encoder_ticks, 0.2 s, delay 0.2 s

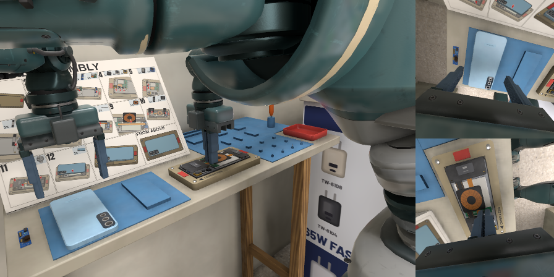R joints 75 6 -88 102 -104 93 4, 343 56 37, 0 0 -100, -100 -1 0, 3. L joints 86 79 -92 122 -94 86 43, 362 341 74, 0 0 -100, 1 -100 0, 92. Torso joints 380. Base. Camera -116 395 271, 77 -56 -31, -60 -80 -6
2907,2122,1042,3210,862,3104,2096,3,3027,2945,1003,3433,980,3023,2542,92,380,0,0,2048

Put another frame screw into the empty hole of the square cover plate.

2907,2113,1041,3201,863,3104,2097,0,3027,2945,1003,3433,980,3023,2542,92,380,0,0,2048
